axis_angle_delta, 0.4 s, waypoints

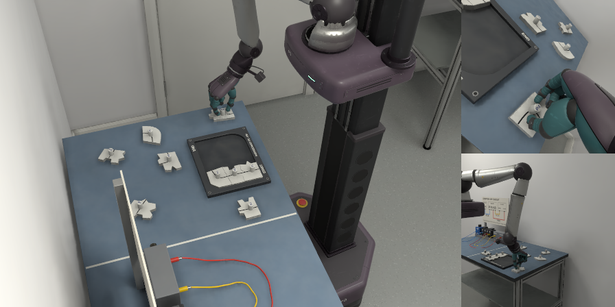R 261 -244 31, 0 0 -100, 99 10 0, 12, tips 15 28 124, 16 66 125, 6 43 73, -10 40 65, -21 39 59. Camera 854 1059 1378, -29 -61 -74, -90 43 0

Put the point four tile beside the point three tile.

position: 0.0 0.0 0.0; gripper: 1.2; thumb: -0.1 0.1 0.1; index: 0.0 -0.2 -0.1; middle: 0.0 0.0 0.1; ring: 0.0 0.0 0.1; little: 0.0 0.0 0.0
